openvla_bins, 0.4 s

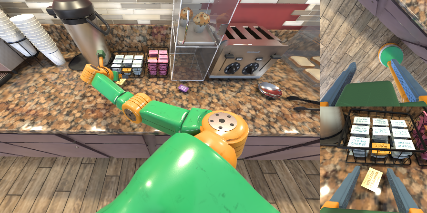R -217 -162 580, 5 -24 97, 100 5 -4, 60. L -385 172 185, 0 56 83, 71 -58 39, 80. Camera 432, 0 -56 -83

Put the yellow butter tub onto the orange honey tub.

127 135 139 128 128 128 191 128 128 128 128 128 128 255
